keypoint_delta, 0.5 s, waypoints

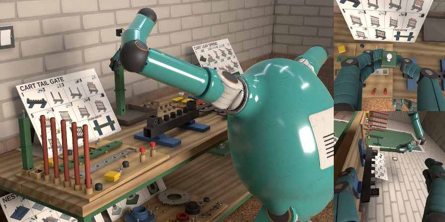R 320 561 1980, -85 -21 -48, 27 -96 -7, 126, tips 0 -75 146, 12 74 147, -12 74 147. L -180 346 1784, -46 82 33, 58 0 81, 18, tips 0 18 145, 12 -18 146, -12 -18 146. Base. Camera 1523, 0 28 96, 100 1 0

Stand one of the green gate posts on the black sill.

R500500500t500500500i500500500m500500500 L629497634492500488509500512t500469483i500525489m500525489 B500500500
